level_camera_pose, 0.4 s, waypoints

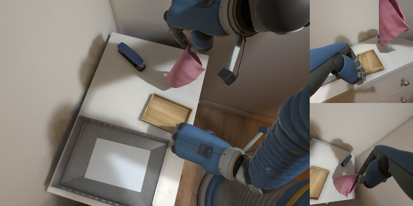R 99 515 343, 14 98 15, -75 1 66, 0, tips 27 63 197, 31 88 198, 11 72 102, -18 69 91. L 111 786 141, -12 95 30, 93 22 -30, 0, tips 27 -63 198, 31 -89 200, 11 -72 102, -19 -69 90. Camera 817, 0 95 31, 100 0 0
R525629336514598515425501566000t500500500i500500500m500500500r500500500 L528697285488595530593522470000t500500500i500500500m500500500r500500500

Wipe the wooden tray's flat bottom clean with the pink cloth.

R523629334513598515424500564000t501509497i501493498 Lt501494498i501510497
